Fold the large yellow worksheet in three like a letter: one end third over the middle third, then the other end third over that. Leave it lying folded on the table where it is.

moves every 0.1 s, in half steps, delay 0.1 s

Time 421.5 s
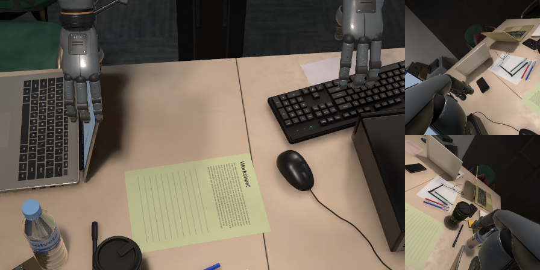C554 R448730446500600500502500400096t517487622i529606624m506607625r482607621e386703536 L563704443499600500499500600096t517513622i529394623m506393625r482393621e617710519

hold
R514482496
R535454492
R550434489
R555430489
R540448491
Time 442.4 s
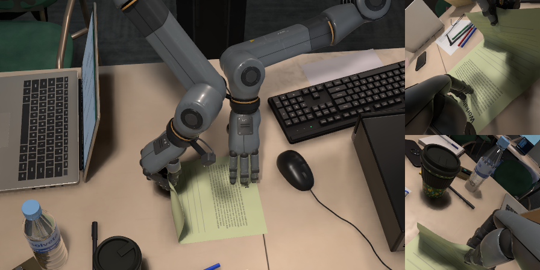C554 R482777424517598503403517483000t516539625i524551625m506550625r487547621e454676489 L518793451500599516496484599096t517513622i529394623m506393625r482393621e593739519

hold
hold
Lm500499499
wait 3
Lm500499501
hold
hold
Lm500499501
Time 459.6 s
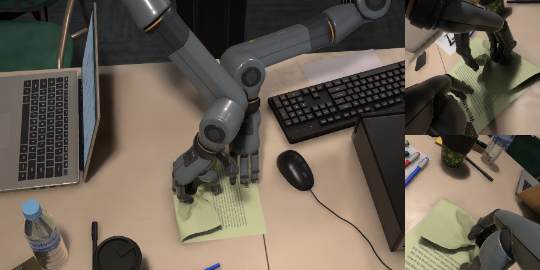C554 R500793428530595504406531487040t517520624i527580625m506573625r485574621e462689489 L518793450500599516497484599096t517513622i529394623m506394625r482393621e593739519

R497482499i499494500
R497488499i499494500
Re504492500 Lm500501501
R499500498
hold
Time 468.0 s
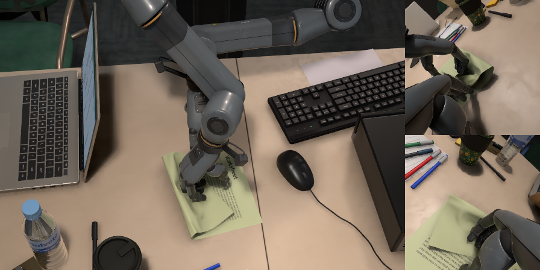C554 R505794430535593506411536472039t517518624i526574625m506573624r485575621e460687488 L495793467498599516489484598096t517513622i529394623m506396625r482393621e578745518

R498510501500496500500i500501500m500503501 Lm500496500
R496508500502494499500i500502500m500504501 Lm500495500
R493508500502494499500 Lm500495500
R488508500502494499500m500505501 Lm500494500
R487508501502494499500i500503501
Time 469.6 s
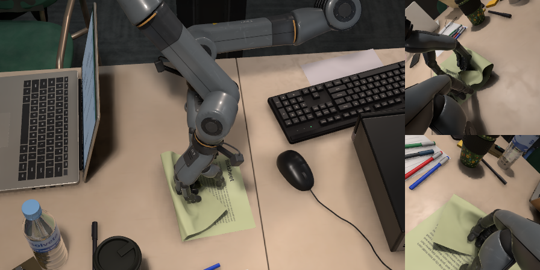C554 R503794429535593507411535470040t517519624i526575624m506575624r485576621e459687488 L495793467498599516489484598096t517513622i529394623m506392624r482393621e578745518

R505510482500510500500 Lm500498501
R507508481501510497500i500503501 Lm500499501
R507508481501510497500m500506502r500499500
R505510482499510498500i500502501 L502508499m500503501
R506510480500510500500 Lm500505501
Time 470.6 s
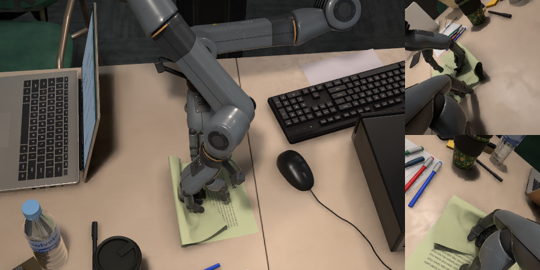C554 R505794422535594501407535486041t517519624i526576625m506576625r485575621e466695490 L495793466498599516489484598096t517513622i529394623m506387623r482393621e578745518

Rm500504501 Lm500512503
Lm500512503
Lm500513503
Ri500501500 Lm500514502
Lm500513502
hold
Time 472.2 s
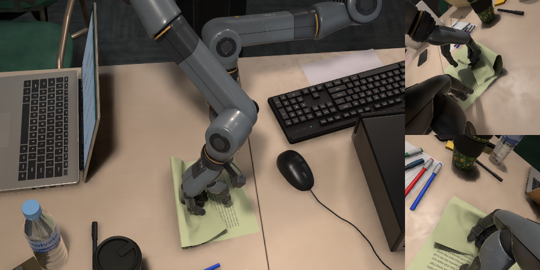C554 R506794420535594500407534488040t517519624i526575625m506575625r485575621e468697490 L510787465498599517491483598096t517513622i529394623m506393625r482393621e592741521

Ri500501500 L516508440
L510514463
L504520483
L501526494
Rm500505501 L499528498
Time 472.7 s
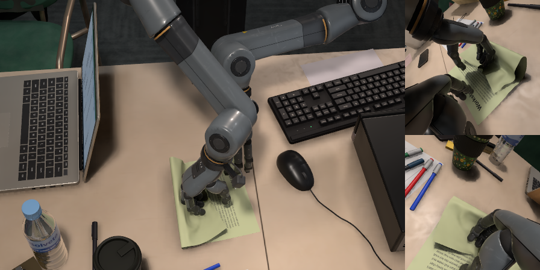C554 R506794420535594500407535488040t517519624i526575625m506575625r485575621e468697490 L514790455499599517491483598096t517513622i529394623m506393625r482393621e591740518

R503508501 L500524500
R503506501501500497500 L500516500
hold
R500506500502502499500
R497508499502504499500
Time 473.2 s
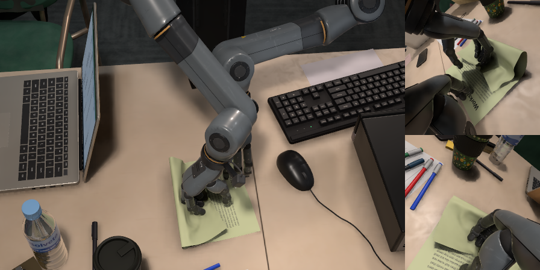C554 R506794420535594499407535488041t517519624i526576625m506576625r485575621e467697490 L514793454499599515491485598096t517513622i529394623m506394624r482393621e590741519

R496508498m500503501 Lm500498500
R493506497502504499500e503500501
R491506496502504499500e501496502
R490506495499504498500i500501500
R484506494500504500500 Lm500498501
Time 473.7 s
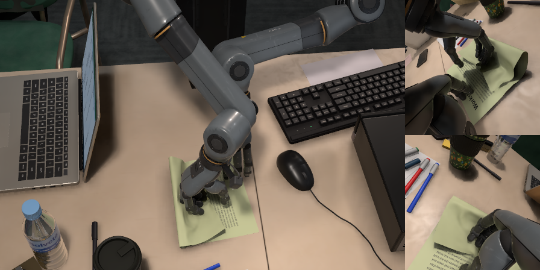C554 R505794420536593499407535491040t517519624i526575625m506575625r485575621e468697490 L514794454499599515491485598096t517513622i529394623m506393624r482393621e590741519

R483506492500504500500
R486506492502504499500
R488506493
Rm500505501
Ri500502500
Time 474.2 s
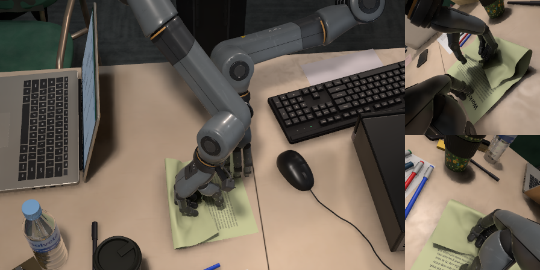C554 R502794419536593498407536494039t517519624i526574624m506574624r485575621e467697490 L514793454499599515491485598096t517513622i529394623m506393625r482393621e590741519

hold
hold
hold
R498506497 L500496500
R498508497503500501500i500502501m500506501 L499480503m500498500
R498508497504500500500 L490470514500502500500
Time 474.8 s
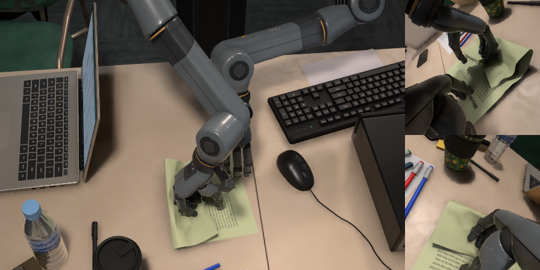C554 R502794419536593498407536494040t517519624i526575624m506574624r485575621e467697490 L514793455499599515491485598096t517513622i529394623m506392625r482393621e590741519

R499510498506500498500 L476472529496504500500m500501500
L460484526493504500500
R500512500504500500500i500504501 L446494513494506499500e469502484
L436502493494508499500m500501500e455498474
L432506482496508500500e446498475
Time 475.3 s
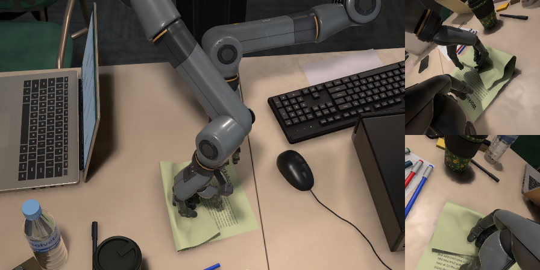C554 R501794418535594501406535496040t517519624i526573625m506575624r485575621e469700491 L506787459500599511494488599096t517513622i529394623m506392625r482393621e587741518

L450516482e459500484
Ri500505501 L476524485498502501500
Rm500505502 L494532487
Ri501506500 L499534491
Ri501506500 L498526494
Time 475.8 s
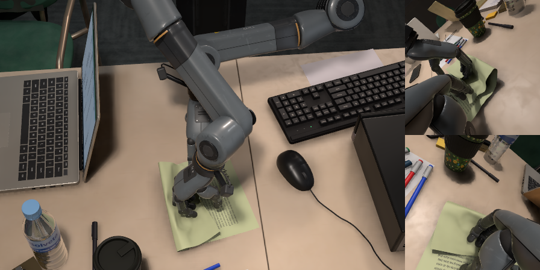C554 R501794418535594501406535496040t517519624i526573625m506576625r485575621e469700491 L495792456500600509498491600096t517513622i529394623m506393625r482393621e578742514

Ri501506500
Rm500504501 L499508498502498499500
Ri501506500 L498508501503494501500
L497506502503492501500
L495506503503492501500
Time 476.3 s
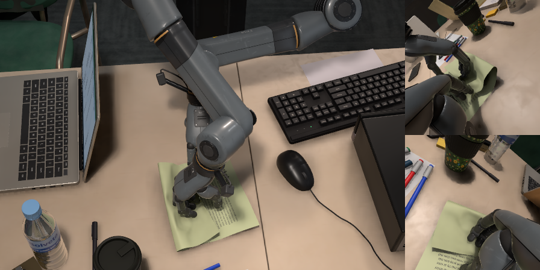C554 R501794418535594501406535496040t517519624i526574624m506576625r485575621e469701491 L495794455500600508496492600096t517513622i529394623m506393624r482393621e577742515

Ri501506501 L492506505504492500500
L489506509504494500500
Rr500501500 L486506511503494501500
L484506512503492501500m500504501
Ri501507502 L481504515504492500500m500505501
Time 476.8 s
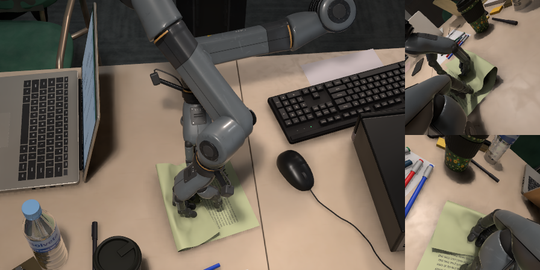C554 R501794418535594501406535496040t517519624i526574624m506576624r485575621e469700491 L493794457499600508489492599096t517513622i529394623m506389624r482393621e574744515

Rm500503502 L480504517504494500500m500507501
Rr500499500 L482504516503494501500m500508502
L488504510503496501500m500508502
Ri501508500 L492504505
Ri501509500m500502501 Lm500507501
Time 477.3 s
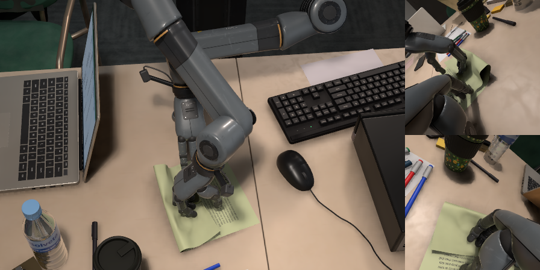C554 R501794418535594501406535496040t517519624i526574625m506576625r485576621e469700491 L488794460499600509483491598096t517513622i529394623m506391624r482393621e569745516

hold
hold
R502494499m500502501 Lm500506501
R502476499i501509500
R501462497m500500499
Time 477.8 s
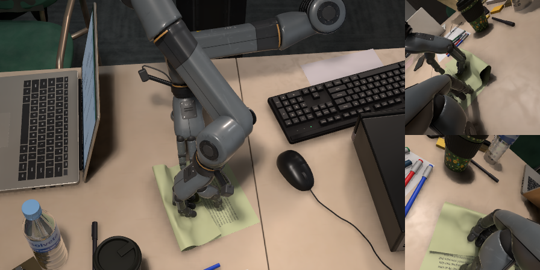C554 R501793418535594502406535496044t517519624i527580625m506577626r485575621e468698490 L488794460498600509483491598096t517513622i529394623m506394624r482393621e569745516

R500458500i500496500m500498499
R501468502i499493500 Lm500503501
R500482500 Lm500501501
hold
Lm500500501
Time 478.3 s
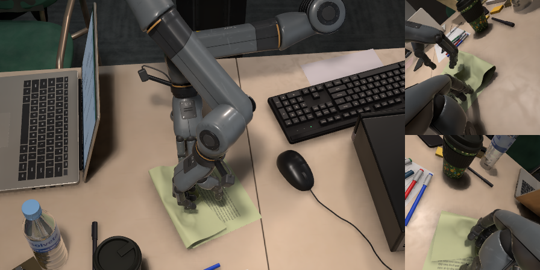C554 R501785419535594502407535496041t517518624i526576625m506576625r485575621e465692489 L488794461498600509483491598096t517513622i529394623m506396625r482393621e569745516

Ri500499500
Lm500499500
R498500501500498500500 Lm500498500
R488500508497490499500
R478500514496480498500e460460493 Lm500497500
R470502519495476496500e453452497
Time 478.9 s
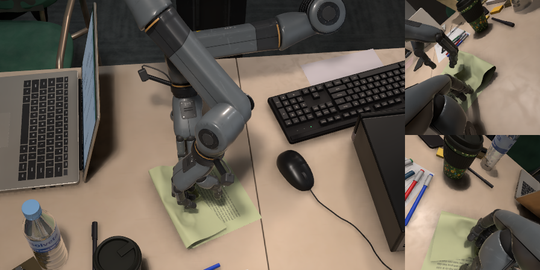C554 R501785419535593502407536493041t517518624i526575625m506576625r485575621e463690489 L488794461498600509483491598096t517513622i529394623m506396625r482393621e569745516

R467504523495476496500e450458499 Lm500497500
R464508530498476497500 Lm500497500
R463510531499476498500
R462514529501476497500
R462520526501478497500
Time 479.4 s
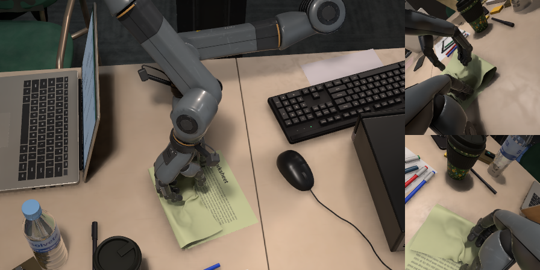C554 R490786427537592508413538469041t517518624i526575625m506576625r485575621e447679489 L487794461498600509483491598096t517513622i529394623m506393625r482393621e569745516

R464524514502486499500 Lm500498499
R467526500
R477524493 Lm500498500
R484522494
R487520494
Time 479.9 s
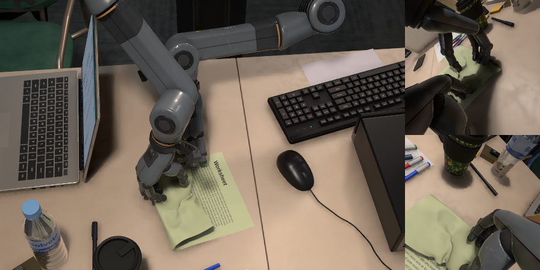C554 R482792429537592512416539462040t517518624i526575625m506575625r485575621e442681489 L487794461498600509483491598096t517513622i529394623m506392624r482393621e569745516

R491520496e506510498 L503506501
R496516498
Ri500503500r500501500 Lm500501500
Rr500502500
Ri500505501 Lm500502500
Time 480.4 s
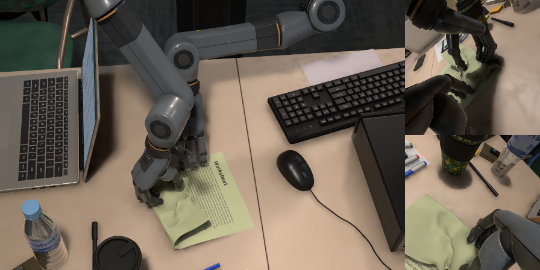C554 R481794428537592511416538462037t517518624i526572624m506573624r485574621e443682489 L487794461498600509483491598096t517513622i529394623m506391624r482393621e569745516

Ri501506501m500504501r500503500
Ri501507501m500505502 Lm500502501
Lm500503501
Ri501508501m500506502
hold
R500508500t500498500i501510501m500508502r500504501 Lm500504501
R500486500i501511501m500508502
R500464500i501511501m500509502r500504500
R501456497t500498500m500504500r500501500 Lm500504501
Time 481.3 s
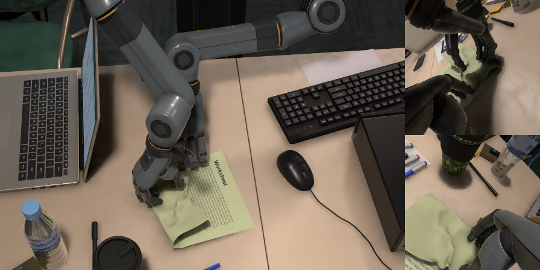C554 R481792428537592512416538462047t517517624i527581625m506580626r485579622e442679489 L488794461498600509483491598096t517513622i529394623m506392624r482393621e569745516

R503464501i500497500m500498499
R517480501500504500500i500495500r500499500
R532492501500508500500i500495499m500497499
R540500500499508503500 Lm500503501
R540504500499508503500e539504494
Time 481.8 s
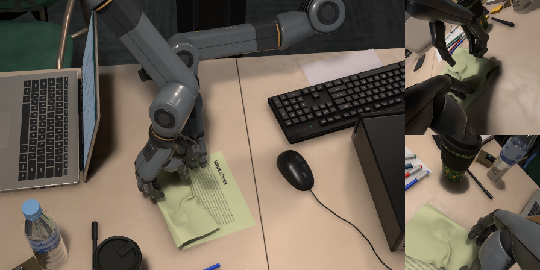C554 R484785428537592510415538465047t516516624i526579625m506579625r485579621e442676490 L487794461499600509483491598096t517513622i529394623m506393624r482393621e569745516

R527512502e530508495
R512522500
R504530500
R504530500 Lm500502501
R510522501
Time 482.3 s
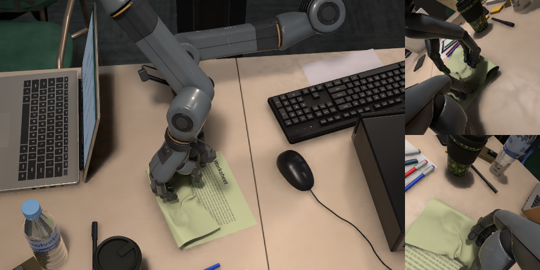C554 R490790429537593509413537468046t516516624i526578624m506578624r485579621e449681488 L488794461499600509483491598096t517513622i529394623m506393625r482393621e569745516

R514512500
R521508499
R523506499
R523504499
R522504500
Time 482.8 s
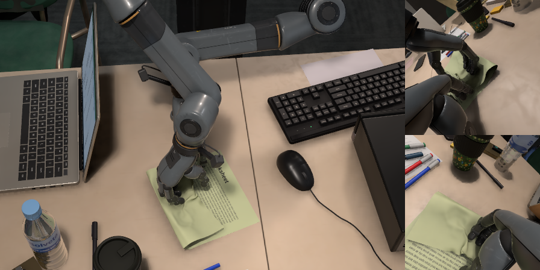C554 R494793429536593509413537468046t516516624i526578624m506578624r485579621e452684488 L488794461499600509483491598096t517513622i529394623m506393625r482393621e569745516

R521504499
R519506497 Lm500501501
R518506495
R514506496i500501501
R513506494m500500501 Lm500501500
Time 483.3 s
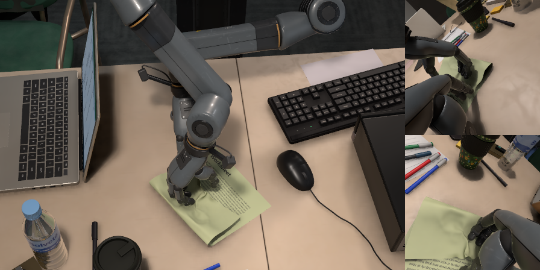C554 R500794428536593509413537467045t516516624i526577624m506578624r485579621e456687488 L488794461499600509483491598096t517513622i529394623m506393625r482393621e569745516

R511504491
R510506486i500503500
R508506483
R507506481i500504500m500501501
R507506477i500504500 Lm500503501
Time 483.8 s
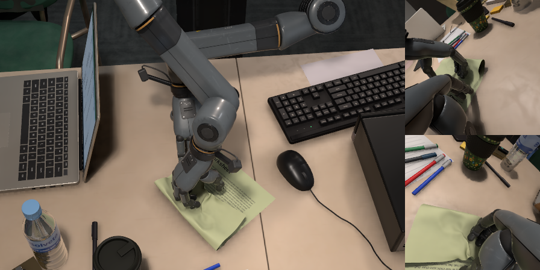C554 R502794426536593509413537468045t516516624i526576625m506577624r485579621e459689488 L488794461499600509483491598096t517513622i529394623m506392624r482393621e569745516

R504504473m500502501 Lm500504501
R503504475i500505501m500503501 Lm500506501
R501506483
Lm500507501
Rm500504500
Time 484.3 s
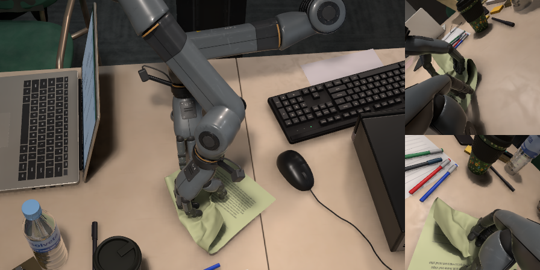C554 R504794421536593509413537468045t516516624i526576625m506576625r485579621e462694489 L488794461498600509483491598096t517513622i529394623m506390624r482393621e569745516

Ri500505500 Lm500507501
Rm500504500
Ri501506500 Lm500507502
hold
R498506497
R490506495
R480506494500502500500e493494500
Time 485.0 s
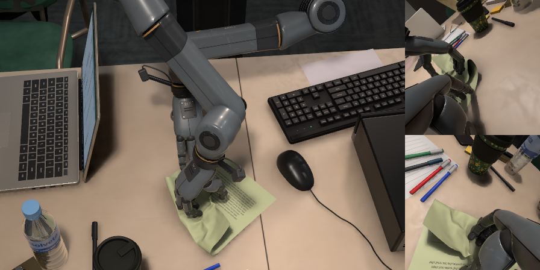C554 R503794421536593509413537468046t516516624i526577624m506578624r485579621e462694489 L488794461498600509483491598096t517513622i529394623m506392625r482393621e569745516

R475506494m500504501
R473506496i501506501 Lm500507501
R475506497
R472506497500502500500i501507501
R468506499
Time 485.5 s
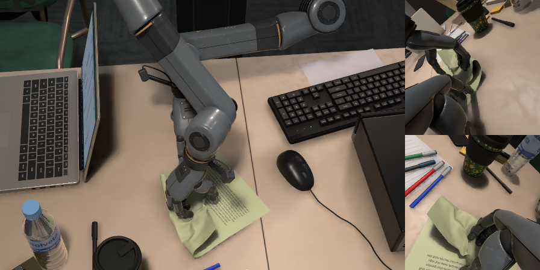C554 R498794420536593508412537469046t516516624i526577625m506578624r485579621e459692488 L488794461498600509483491598096t517513622i529394623m506393625r482393621e569745516

R468506502
R468506502502502499500
R469506503i501507500
R479508504m500503501
R487506501500502500500
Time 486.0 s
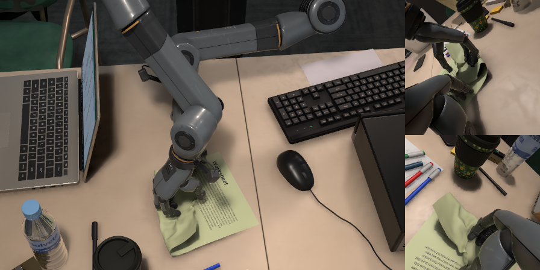C554 R491793421537593508412537470046t516516624i526578625m506578625r485578621e454689488 L488794461498600509483491598096t517513622i529394623m506393625r482393621e569745516

hold
R494502499
R494488499
R496472498e494472499 Le502502503
R499454498i500502500m500499500
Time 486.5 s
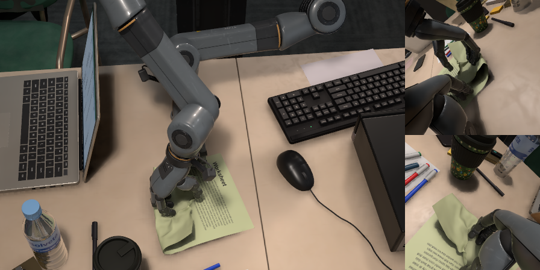C554 R490792421536593507412537471050t516516624i527583625m506581626r485578621e452688488 L488794460498600509483491598096t517513622i529394623m506395625r482393621e569745516

R500444500i500496500m500497499 Lm500503501
R500460500i499494500
Lm500501501
hold
Lm500501501
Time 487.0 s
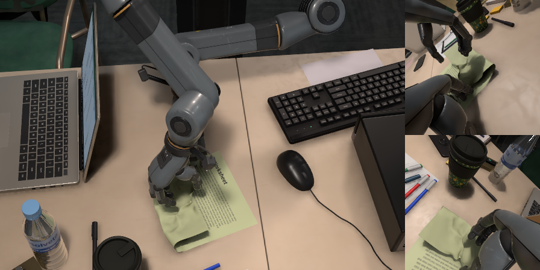C554 R490783421537593507412537471047t516515624i526578625m506578625r485578621e450680488 L488794461499600509483491598096t517513622i529394623m506396625r482393621e569745516

Lm500500501
R500500500
Lm500499500
L502496503m500499500
L500482507m500498500
L515474512503496501500e515496498
L535480518506492501500m500499499
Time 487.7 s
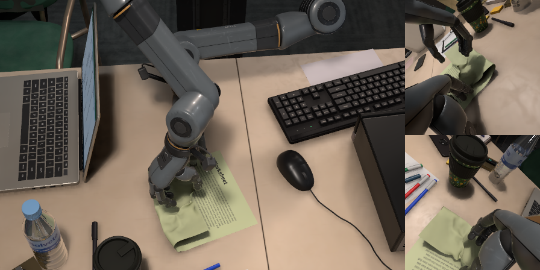C554 R490783421537593507412537471046t516515624i526578625m506578625r485578621e450680488 L488793461498600510483490598096t517513622i529394623m506394625r482393621e569745516

R499498506499502498500 L552490522506490501500m500499499
R494500513501504497500 L561494521506488501500
R485498524501504497500 L553502504
R478496536500504496500 L535510485
R472496546500506496500e463460512 L516516480
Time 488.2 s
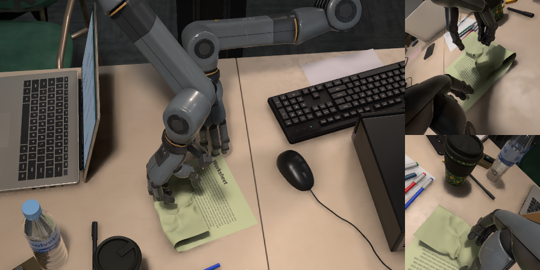C554 R489783424538592507412538473046t516515624i526578625m506578625r485578621e447678489 L500790466496599513475486596096t517513622i529394623m506393624r482393621e580746520

R469498555501506497500e464460514 L505520490
R476496541e475474509 L502520496
R490498518 L502518499
R499500503502500499500 L500514500
hold
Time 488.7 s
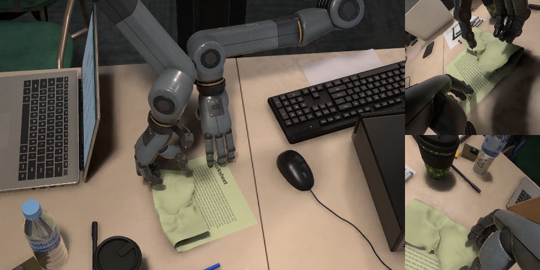C554 R482781434540591505412540476046t516515624i526578625m506578625r485578621e439670491 L502794463497599512475487596096t517513622i529394623m506394624r482393621e580746521

hold
hold
R500520500 Lm500498501
R500538500
R498542501 Lm500498501
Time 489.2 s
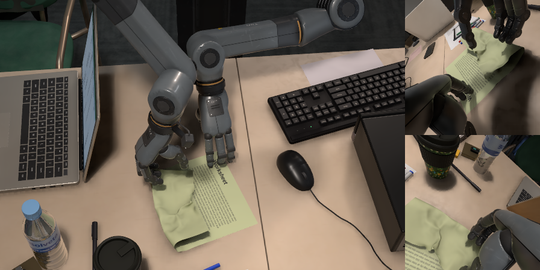C554 R483783434541591505412541476046t516515624i526578625m506578625r485578621e439672491 L502794463497599511475488596096t517513622i529394623m506394624r482393621e580746521

R497534499 L501510502506500501500
R494524499500496500500 Lm500497501
R494514499500492500500 L501512502
R490510499500490500500
R485510498500488500500 Lm500497500
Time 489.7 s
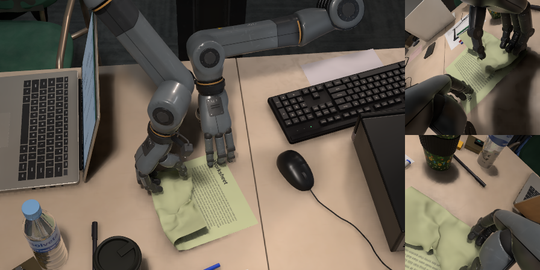C554 R481791434540591507413541473046t516515624i526578625m506578625r485578621e439677490 L502794463497599511475488596096t517513622i529394623m506394625r482393621e580746521

R482508497500488500500
R482508497500488500500 Lm500496500
R485510498500492500500e483508504
R490514499500494500500e481518503
R493514500500496500500
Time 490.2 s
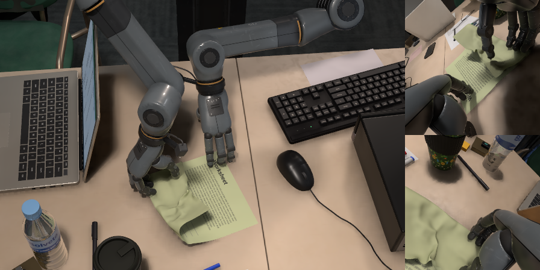C554 R477793434540591510416541465046t516515624i526578625m506578624r485578621e436678491 L502794463497599511475488596096t517513622i529394623m506394625r482393621e580746521

R494514499i500501500
R496514500
Ri500504500m500503501
Rm500504501
Ri500505500
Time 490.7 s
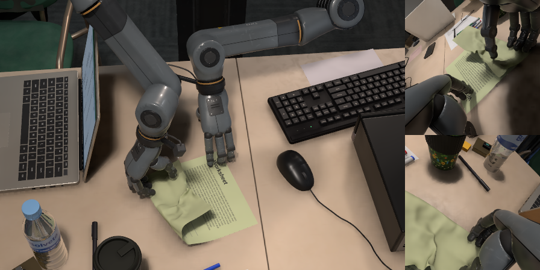C554 R476794434539591510416540463043t516515624i526575624m506575624r485577621e435680491 L502794463497599511475488596096t517513622i529394623m506393625r482393621e580746521

Ri501506501m500505501 Lm500497499
hold
Ri501506501m500506502
Ri501507501r500501500 Lm500497500
R497508499m500506502
R497482499i501507501m500507502
R497454499i501507500 Lm500498501
R501438497i500501500m500501500
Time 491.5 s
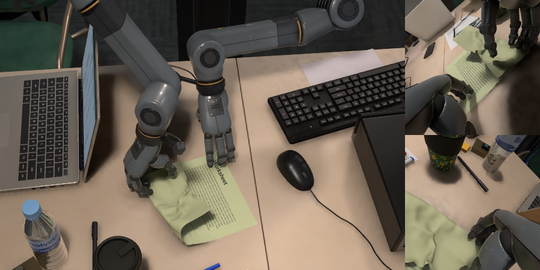C554 R476791435539591511416540463050t516516624i527582625m506581626r485579621e434678491 L502794463497599511475488596096t517513622i529394623m506392624r482393621e580746521

R502444499500498500500i500497500m500497499
R505458492500496500500i500496500m500496499e499472506
R506472484501496502500m500497499
R513482468499496503500
R520492454498494504500i500499500
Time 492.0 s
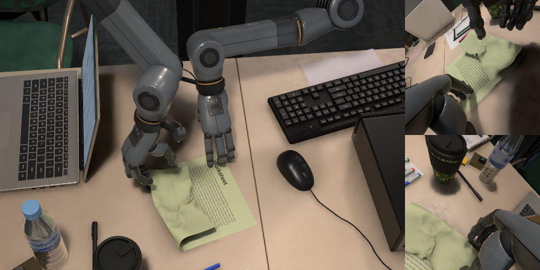C554 R478778431538592511417539460047t516515624i526579625m506578625r485579621e433671493 L502794463497599511475488596096t517513622i529394623m506392625r482393621e580746521

R524500444498496504500
R526504441498496504500
R528506437498496504500
R529508434496498505500 Lm500498500
R524508444
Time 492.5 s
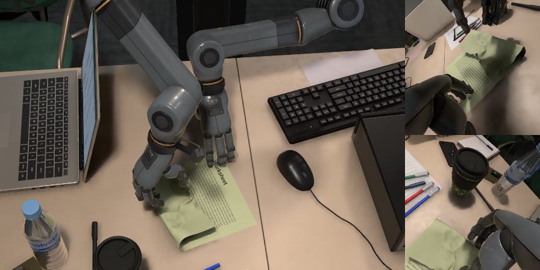C554 R485779416534593511417535457046t516515624i526578625m506578625r485579621e445681489 L502794463497599511475488596096t517513622i529394623m506393625r482393621e580746521

R518508458497498502500
R510506475
Lm500498501
hold
hold
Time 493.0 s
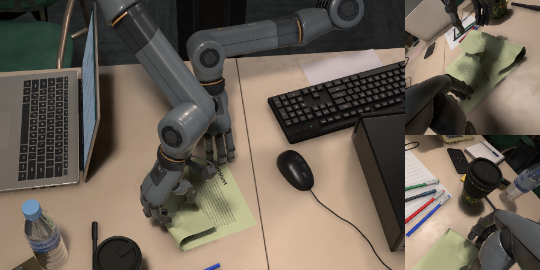C554 R488780410533594510417534455046t516515624i526578625m506578625r485579621e451686488 L502794463497599511475488596096t517513622i529394623m506393625r482393621e580746521

R502522492500502500500e516518499
R505544485500504500500e530538502
R505550485501504497500e530546502 Lm500499500
R502542485501504497500
R500532488
